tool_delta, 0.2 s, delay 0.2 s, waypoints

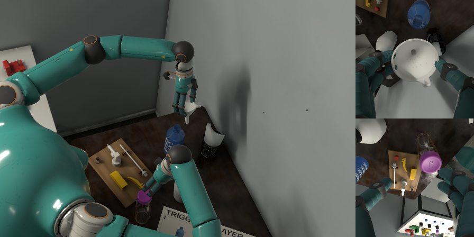R 85 1348 679, -20 97 15, -60 0 -80, 72, tips 0 -45 146, 12 45 147, -12 45 147. L 181 1302 958, 17 96 -22, 52 9 85, 60, tips 0 40 145, 12 -37 146, -12 -36 146. Base. Camera 2300, 9 82 57, 99 -11 0

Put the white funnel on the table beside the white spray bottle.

R512423439501444521472t500515500i500485500m500485500 L468493477511443508485t500487498i500511499m500511498 B500500500
